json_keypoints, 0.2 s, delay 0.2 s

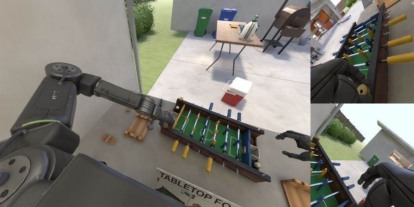R 426 -362 224, 38 14 -91, 86 32 41, 38, tips 12 14 105, 20 64 105, 5 65 105, -8 34 56, -18 33 50. L 408 76 108, 0 0 -100, -53 85 0, 17, tips 13 -26 104, 19 -53 105, 5 -57 105, -8 -36 47, -18 -35 43. Base. Camera 126 27 611, 62 24 -75, 36 -93 0
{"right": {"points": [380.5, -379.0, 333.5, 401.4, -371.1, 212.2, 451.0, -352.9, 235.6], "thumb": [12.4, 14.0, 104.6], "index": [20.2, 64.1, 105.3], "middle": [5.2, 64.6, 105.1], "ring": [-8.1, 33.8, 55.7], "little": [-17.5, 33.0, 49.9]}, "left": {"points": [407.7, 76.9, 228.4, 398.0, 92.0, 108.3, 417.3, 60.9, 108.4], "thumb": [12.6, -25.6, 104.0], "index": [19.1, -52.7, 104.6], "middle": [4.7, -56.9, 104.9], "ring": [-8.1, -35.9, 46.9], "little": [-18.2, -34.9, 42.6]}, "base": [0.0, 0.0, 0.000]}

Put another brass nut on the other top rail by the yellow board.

{"right": {"points": [380.5, -378.8, 333.6, 401.6, -370.8, 212.3, 450.8, -352.7, 235.6], "thumb": [12.5, 13.7, 104.6], "index": [20.2, 64.2, 105.3], "middle": [4.9, 64.0, 105.0], "ring": [-8.1, 33.8, 55.2], "little": [-17.4, 33.0, 50.0]}, "left": {"points": [409.5, 74.7, 225.3, 402.8, 85.1, 105.3, 415.0, 65.5, 105.2], "thumb": [11.6, -30.2, 103.1], "index": [19.3, -53.5, 104.6], "middle": [5.7, -51.4, 102.9], "ring": [-8.1, -34.9, 49.0], "little": [-18.3, -34.9, 44.8]}, "base": [-0.1, 0.1, 0.000]}
